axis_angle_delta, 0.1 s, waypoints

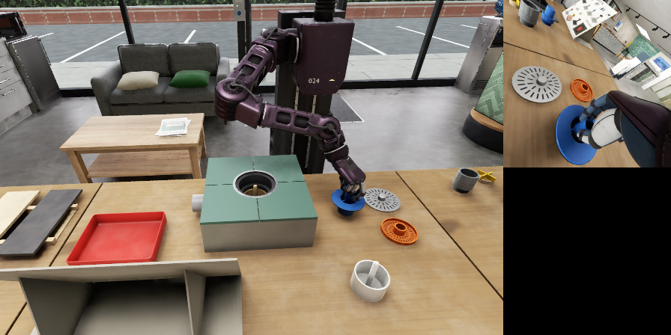R 456 6 60, 0 0 -100, 75 66 0, 13, tips 12 29 104, 20 52 104, 6 57 105, -9 36 47, -18 35 42. Base. Camera 1027 -313 567, -82 6 -57, 8 100 -1

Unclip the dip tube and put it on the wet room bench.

position: 0.0 -0.1 -0.2; gripper: 0.0; thumb: 0.4 1.8 -0.7; index: -0.1 -0.6 -0.2; middle: -0.1 -1.0 -0.4; ring: 0.1 -0.1 0.1; little: 0.1 -0.1 0.1
base: 0.0 0.1 0.0
